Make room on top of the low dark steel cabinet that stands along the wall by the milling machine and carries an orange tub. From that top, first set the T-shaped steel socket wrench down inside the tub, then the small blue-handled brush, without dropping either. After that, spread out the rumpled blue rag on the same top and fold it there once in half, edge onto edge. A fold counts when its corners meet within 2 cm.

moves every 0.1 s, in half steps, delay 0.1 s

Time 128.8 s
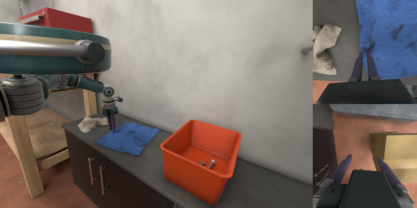C518 R442584264500600500443500418080e405531224 L438605435503600507590500457012e396526397

L540468581522476495500e543508509
L540476589524474494500e557512510
L538480590524474494500
L538484588522476495500
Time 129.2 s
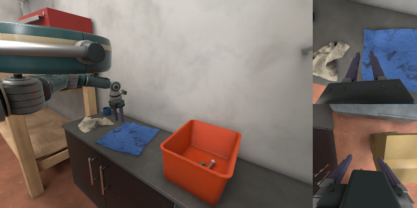C518 R443584264500600500443500418080e405531224 L446599451504598521596502472030e404528399

L533486576520480495500
L526488560516484497500
L514492535512490497500
L505498516
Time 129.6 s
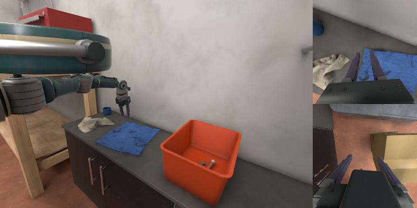C518 R443584264500600500443500418080e405531224 L452596465504595532599501485030e419531399

hold
hold
hold
L512524499500502500500
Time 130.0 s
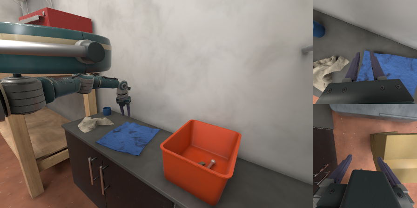C518 R443584264500600500443500418080e405531224 L452596466504594534599501486030e420532399

L520550497500504500500
L520560495500504498500
L508550497
L500536500
